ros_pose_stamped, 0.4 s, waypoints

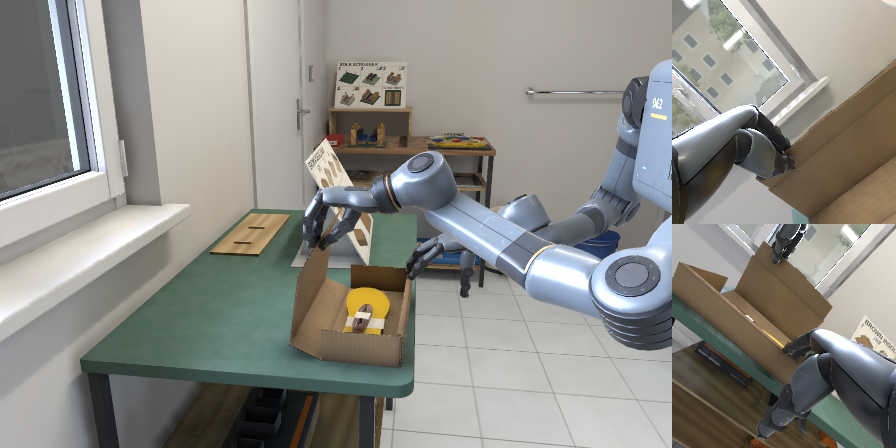R 471 -128 51, 35 -1 -93, 93 4 35, 96, tips 17 -13 122, 29 104 124, 6 107 124, -18 107 121. L 691 40 194, 49 -3 -87, -86 14 -49, 0, tips 17 -36 124, 24 -53 125, 6 -52 125, -13 -51 121. Base. Camera 546 909 489, 13 -95 -29, -99 -13 -1
right_pose: {position: {x: 0.4706, y: -0.1277, z: 0.0514}, orientation: {x: 0.683, y: 0.708, z: 0.120, w: 0.135}}
right_gripper: {position: 0.0960}
right_thumb: {thumb_x: 0.0172, thumb_y: -0.0133, thumb_z: 0.1217}
right_index: {index_x: 0.0288, index_y: 0.1038, index_z: 0.1239}
right_middle: {middle_x: 0.0056, middle_y: 0.1072, middle_z: 0.1245}
right_ring: {ring_x: -0.0180, ring_y: 0.1069, ring_z: 0.1209}
left_pose: {position: {x: 0.6909, y: 0.0403, z: 0.1936}, orientation: {x: -0.633, y: 0.732, z: -0.178, w: 0.180}}
left_gripper: {position: 0.0000}
left_thumb: {thumb_x: 0.0168, thumb_y: -0.0361, thumb_z: 0.1241}
left_index: {index_x: 0.0240, index_y: -0.0526, index_z: 0.1254}
left_middle: {middle_x: 0.0056, middle_y: -0.0519, middle_z: 0.1247}
left_ring: {ring_x: -0.0129, ring_y: -0.0509, ring_z: 0.1211}
base: {forward: 0.0000, left: 0.0000, turn_left: 0.000}

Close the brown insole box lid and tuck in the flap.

right_pose: {position: {x: 0.4681, y: -0.1290, z: 0.0305}, orientation: {x: 0.687, y: 0.713, z: 0.089, w: 0.110}}
right_gripper: {position: 0.0872}
right_thumb: {thumb_x: 0.0173, thumb_y: -0.0133, thumb_z: 0.1217}
right_index: {index_x: 0.0278, index_y: 0.0904, index_z: 0.1269}
right_middle: {middle_x: 0.0056, middle_y: 0.0934, middle_z: 0.1266}
right_ring: {ring_x: -0.0180, ring_y: 0.1071, ring_z: 0.1204}
left_pose: {position: {x: 0.7043, y: 0.0391, z: 0.1873}, orientation: {x: -0.631, y: 0.730, z: -0.184, w: 0.187}}
left_thumb: {thumb_x: 0.0219, thumb_y: -0.0696, thumb_z: 0.1065}
left_index: {index_x: 0.0219, index_y: -0.0307, index_z: 0.1149}
left_middle: {middle_x: 0.0056, middle_y: -0.0429, middle_z: 0.1198}
left_ring: {ring_x: -0.0128, ring_y: -0.0437, ring_z: 0.1184}
